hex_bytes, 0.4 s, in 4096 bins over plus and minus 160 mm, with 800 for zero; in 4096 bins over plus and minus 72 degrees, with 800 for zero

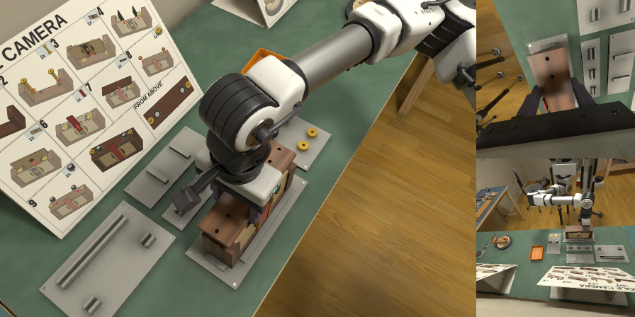R 3 527 248, 0 100 0, -82 0 57, 58. Camera 636, 1 85 53, 100 -1 0

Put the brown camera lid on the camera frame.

7FC7D082B800800800902
